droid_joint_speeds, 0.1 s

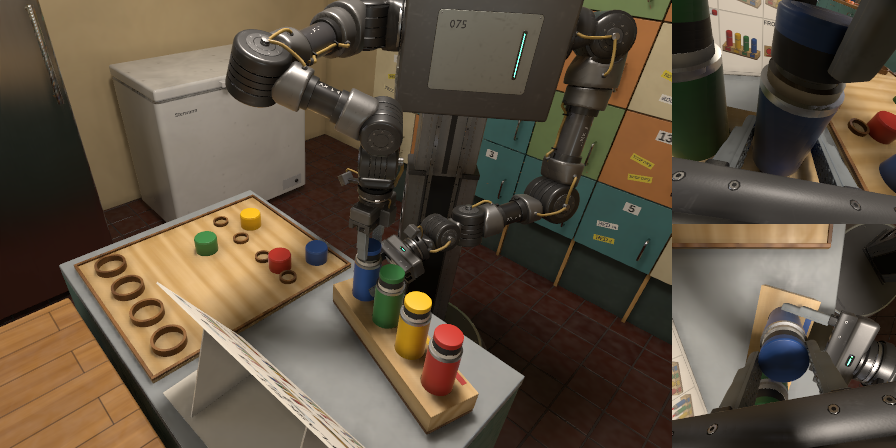R joints 89 30 -113 123 -71 -13 119, 402 -206 953, 0 0 -100, -89 47 0, 50. L joints 12 0 -67 84 6 -22 12, 401 -205 854, 51 -77 -38, -83 -56 0, 60. Torso joints 852. Base. Camera 1185 -211 1550, -82 -7 -57, -11 99 3

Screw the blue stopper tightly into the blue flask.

[-0.07, 0.05, 0.10, 0.00, -0.08, -0.01, 1.88, 0.63, 0.00, -0.01, 0.00, -0.01, 0.00, 0.00, 0.00, 0.55, 0.000, 0.000, 0.000, 0.00]
